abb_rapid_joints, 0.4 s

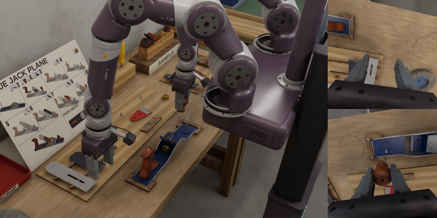R joints -25 44 29 113 5 -8 17, 313 -74 964, 1 -1 -100, -5 100 -1, 37. L joints 38 34 32 105 0 10 -37, 320 389 1017, 0 0 -100, -1 100 0, 58. Torso joints 913. Base. Camera -217 1038 1836, 38 -71 -59, -86 -51 5
T_ROB_R: MoveAbsJ [-24.9,44.3,29.5,113.3,5.4,-7.6,16.6], vmax, fine, tool0;
T_ROB_R: g_MoveTo 37.1;
T_ROB_L: MoveAbsJ [37.6,33.8,31.5,104.9,-0.1,9.8,-37.2], vmax, fine, tool0;
T_ROB_L: g_MoveTo 57.9;
Set_torso [912.6];
Set_base [0.0,0.0,0.0];

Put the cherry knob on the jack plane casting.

T_ROB_R: MoveAbsJ [-30.6,44.6,32.4,114.1,0.8,-11.5,29.8], vmax, fine, tool0;
T_ROB_R: g_MoveTo 27.3;
T_ROB_L: MoveAbsJ [37.5,33.8,31.5,105.0,-0.1,9.8,-37.1], vmax, fine, tool0;
Set_base [0.2,0.2,0.0];
